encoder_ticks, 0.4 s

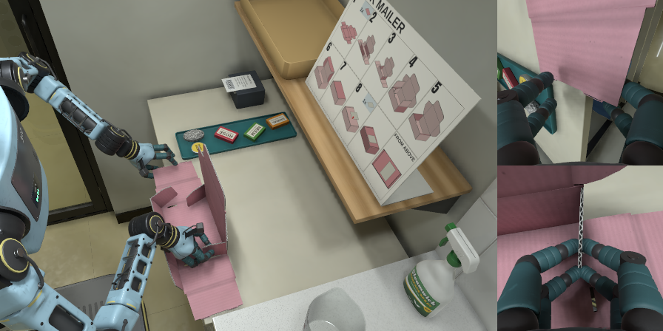R joints 22 29 -66 107 -6 -80 166, 455 -94 827, 63 -9 -77, -13 -99 1, 0, tips 19 -6 127, 19 7 128, -19 6 128, -19 -4 127. L joints -3 61 -46 121 -4 -53 75, 407 260 809, 64 2 -77, -76 -3 -64, 59, tips 18 38 131, 19 -38 131, -19 -38 131, -19 38 131. Torso joints 761. Base. Camera 340 -638 1906, 24 58 -78, 95 -31 6
2301,2373,1300,3269,1977,1141,3936,0,19,-6,127,19,7,128,-19,6,128,-19,-4,127,2014,2741,1522,3423,2001,1444,2896,59,18,38,131,19,-38,131,-19,-38,131,-19,38,131,761,0,0,2048

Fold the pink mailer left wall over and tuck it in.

2270,2355,1345,3269,1974,1136,3889,0,18,8,119,19,-19,111,-19,-19,111,-19,19,112,2014,2741,1522,3423,2001,1445,2897,59,18,37,130,19,-38,131,-19,-38,131,-19,37,131,761,0,0,2048
